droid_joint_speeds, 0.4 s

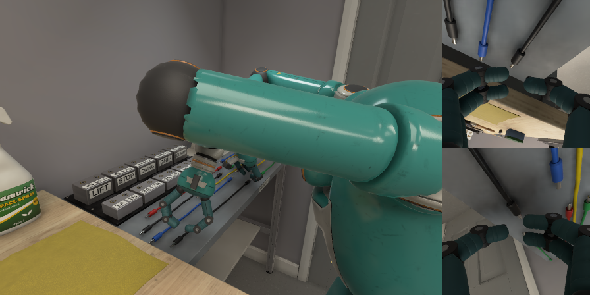R joints 109 56 -96 125 -86 98 -48, 346 -221 886, -10 -49 -86, 76 -59 25, 16, tips 0 -17 129, 12 16 130, -12 16 130. L joints 116 41 -100 109 -95 94 -80, 452 130 890, 19 47 -86, -96 -8 -25, 16, tips 0 17 130, 12 -16 130, -12 -16 130. Torso joints 439. Base. Camera 246 572 1262, 24 -91 -33, -96 -26 3

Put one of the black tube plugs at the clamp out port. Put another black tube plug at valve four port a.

[-0.07, -0.02, -0.12, -0.06, -0.10, -0.11, 0.04, 0.88, 0.000, 0.000, 0.000, 0.000, 0.000, 0.000, 0.000, 0.000, 0.000, -0.11, -0.06, -0.07, -0.09, -0.12, -0.08, 0.00, 0.87, 0.000, 0.000, 0.000, 0.000, 0.000, 0.000, 0.000, 0.000, 0.000, -0.002, 0.000, 0.000, 0.000]
